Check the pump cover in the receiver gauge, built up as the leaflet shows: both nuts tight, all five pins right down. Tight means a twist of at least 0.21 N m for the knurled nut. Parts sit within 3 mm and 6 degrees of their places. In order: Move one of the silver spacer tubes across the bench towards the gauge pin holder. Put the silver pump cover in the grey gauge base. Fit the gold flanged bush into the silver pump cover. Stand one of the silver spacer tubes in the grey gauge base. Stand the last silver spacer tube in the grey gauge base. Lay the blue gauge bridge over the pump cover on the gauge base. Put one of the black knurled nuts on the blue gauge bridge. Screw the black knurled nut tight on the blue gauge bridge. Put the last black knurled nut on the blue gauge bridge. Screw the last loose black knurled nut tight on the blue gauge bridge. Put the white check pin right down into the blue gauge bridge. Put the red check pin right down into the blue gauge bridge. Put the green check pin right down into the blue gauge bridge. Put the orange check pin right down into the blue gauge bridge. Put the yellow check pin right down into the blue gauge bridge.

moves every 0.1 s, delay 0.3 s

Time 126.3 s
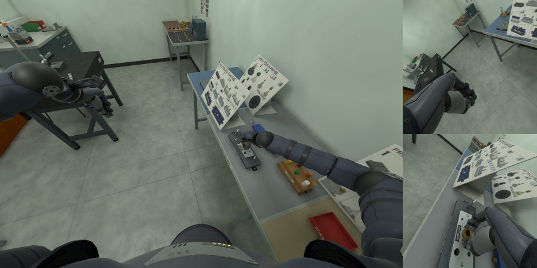C550 R561659363502600502496498600019t516528624i523563625m507561625r490543556l478541551e616590281 L409588348500600500518500402000t515455623i524450625m506449625r490457556l478458551e364549259 E500550

R500499500
R501498500500500501500
R501496500501500502500
R500495500501500502500
R500496500
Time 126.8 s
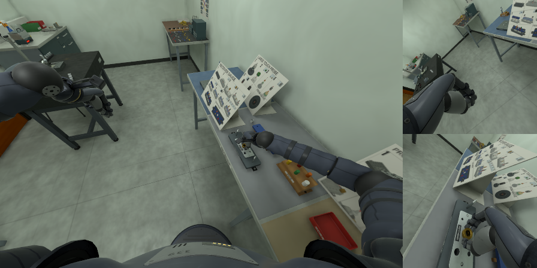C550 R561658363502600502496498600019t516528624i523563625m507561625r490543556l478541551e616590281 L409588348500600500518500402000t515455623i524450625m506449625r490457556l478458551e364549260 E500550

R501497500500500501500
hold
R500500500
R499501499
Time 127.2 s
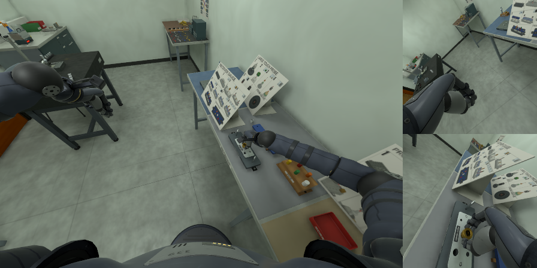C550 R562657363500600503496497600019t516528624i523563625m507561625r490543556l478541551e617590280 L409588348500600500518500402000t515455623i524450625m506449625r490457556l478458551e364549260 E500550

R500502499
hold
R500501500t500517495
R500501500
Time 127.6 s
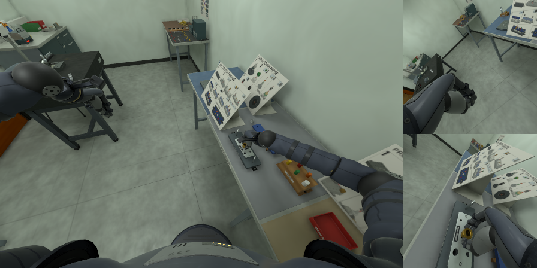C550 R562657363499600503496497600019t516528624i523563625m507561625r490543556l478541551e617590280 L409588348500600500518500402000t515455623i524450625m506449625r490457556l478458551e364549260 E500550

R500502500
hold
R500502500
R500502500
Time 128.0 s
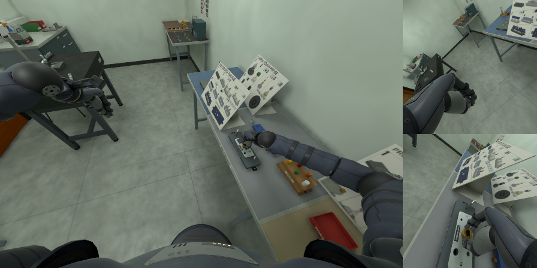C550 R562658363499600503496497600019t515528624i523563625m507561625r490543556l478541551e617590280 L409588348500600500518500402000t515455623i524450625m506449625r490457556l478458551e364549260 E500550

R500503499
R500503499
R500500500
hold
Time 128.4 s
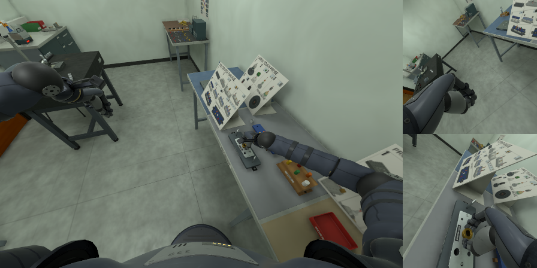C550 R562659363499600503496497600019t515528624i523563625m507561625r490543556l478541551e617590280 L409588348500600500518500402000t515455623i524450625m506449625r490457556l478458551e364549260 E500550

R500500500
hold
hold
hold
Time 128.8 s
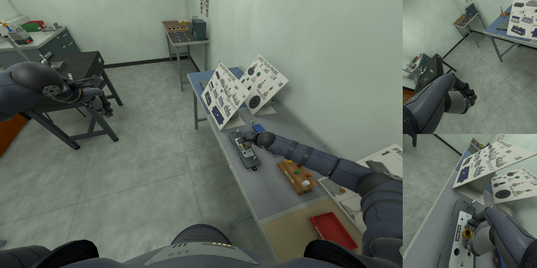C550 R562659363499600503496497600019t515528624i523563625m507561625r490543556l478541551e617590280 L409588348500600500518500402000t515455623i524450625m506449625r490457556l478458551e364549260 E500550

R499500500
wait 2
R500500500
R501500500
Rt503517495
R501500501
hold
R499500501
hold
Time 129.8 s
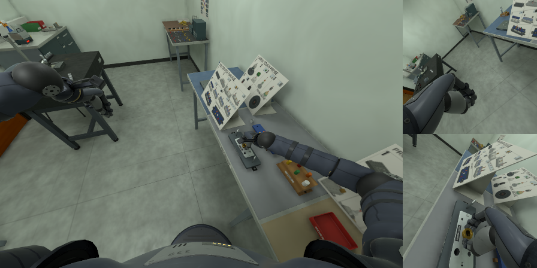C550 R562659363499600503496497600019t515528624i523563625m507561625r490543556l478541551e617590280 L409588348500600500518500402000t515455623i524450625m506449625r490457556l478458551e365549260 E500550

hold
R500500500
hold
hold
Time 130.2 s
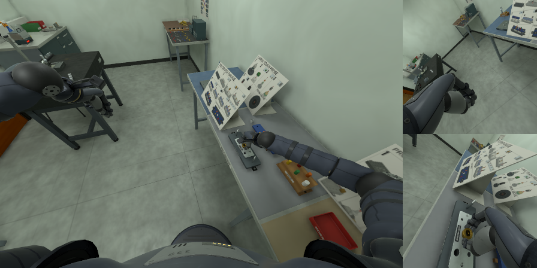C550 R562659363499600503496497600019t516528624i523563625m507561625r490543556l478541551e617591280 L409588348500600500518500402000t515455623i524450625m506449625r490457556l478458551e364549260 E500550

R500501500
R500502499
R500503499
R500504499
R500500500
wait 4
